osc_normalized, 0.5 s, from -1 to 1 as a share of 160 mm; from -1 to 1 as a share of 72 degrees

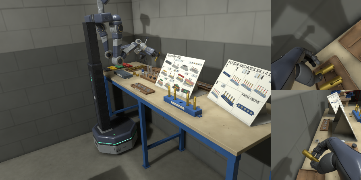R 471 -289 196, 70 -4 -71, -5 -100 0, 10, tips 15 34 124, 24 60 125, 5 60 125, -10 43 56, -22 41 51. L 488 47 74, 1 11 -99, -100 -5 -1, 26, tips 15 -26 125, 24 -67 126, 6 -67 126, -10 -40 66, -22 -39 59. Base. Camera -667 -1950 595, 42 83 -35, 87 -48 -8

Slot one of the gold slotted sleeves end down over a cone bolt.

[0.004, 0.000, 0.000, 0.001, -0.009, 0.000, 1.00, 0.006, -0.006, 0.006, 0.000, 0.000, 0.000, 0.001, 0.008, 0.006, 0.000, 0.000, 0.000, 0.000, 0.000, 0.000, 0.009, -0.016, -0.041, 0.009, 0.009, -0.017, 0.45, 0.000, 0.000, 0.000, 0.000, 0.000, 0.000, 0.000, 0.000, 0.000, 0.000, 0.000, 0.000, 0.000, 0.000, 0.000, 0.000, 0.000, 0.000]
